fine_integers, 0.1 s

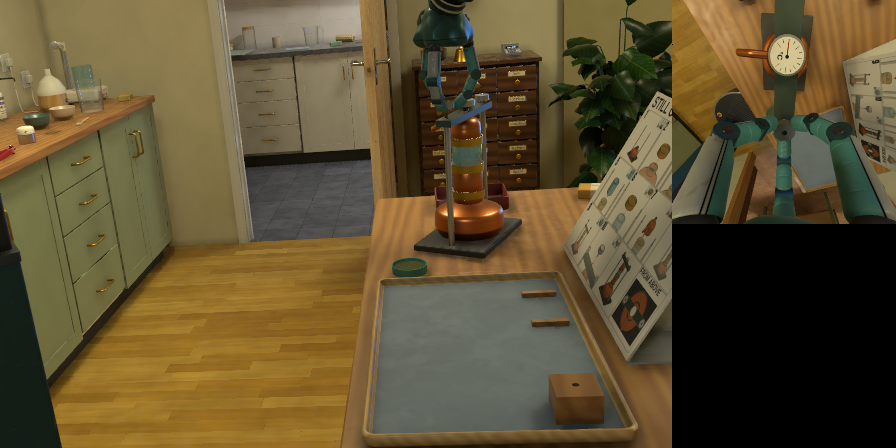R 637 -149 272, 0 0 -100, 1 -100 0, 20, tips 0 -17 152, 16 9 152, -17 10 152. Base. Camera -168 -1184 484, 46 83 -30, 86 -51 -9
63737,-14865,27155,-31386,-154,-14,1964,0,-1715,15187,1551,896,15193,-1671,965,15176,0,0,0

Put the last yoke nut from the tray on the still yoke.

63557,-14909,27088,-31378,-302,12,477,0,-487,14578,-60,-53,14276,-62,17,14260,0,0,2
